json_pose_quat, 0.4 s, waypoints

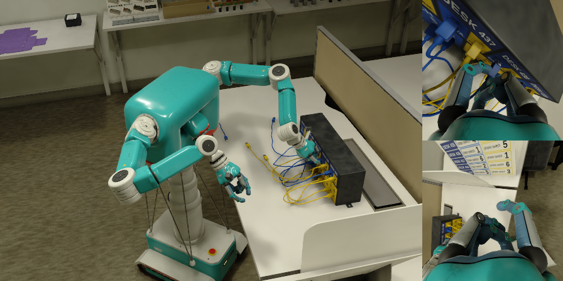R 531 -336 1023, 64 0 -77, -77 0 -64, 0, tips 0 18 96, 19 0 123, 0 -16 67, -18 0 123. L 609 180 838, 50 38 -78, 59 50 63, 0, tips 0 -18 96, 11 0 120, 0 16 67, -12 0 121. Base. Camera 1042 -1275 2014, -45 68 -58, 85 52 -7
{"right": {"position": [0.531, -0.336, 1.023], "rotation": [0.240, -0.664, 0.665, -0.243], "gripper": 0.000, "thumb": [0.000, 0.018, 0.096], "index": [0.019, 0.000, 0.123], "middle": [0.000, -0.016, 0.067], "ring": [-0.018, 0.000, 0.123]}, "left": {"position": [0.609, 0.180, 0.838], "rotation": [0.154, 0.401, 0.853, 0.297], "gripper": 0.000, "thumb": [0.000, -0.018, 0.096], "index": [0.011, 0.000, 0.120], "middle": [0.000, 0.016, 0.067], "ring": [-0.012, 0.000, 0.121]}, "base": [0.000, 0.000, 0.000]}

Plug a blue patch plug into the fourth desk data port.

{"right": {"thumb": [0.000, 0.024, 0.085], "index": [0.018, 0.000, 0.123], "middle": [0.000, -0.016, 0.076]}, "left": {"position": [0.617, 0.188, 0.838], "rotation": [0.154, 0.399, 0.853, 0.298], "thumb": [0.000, -0.023, 0.085], "index": [-0.002, 0.000, 0.113], "middle": [0.000, 0.016, 0.075], "ring": [0.002, 0.000, 0.113]}}
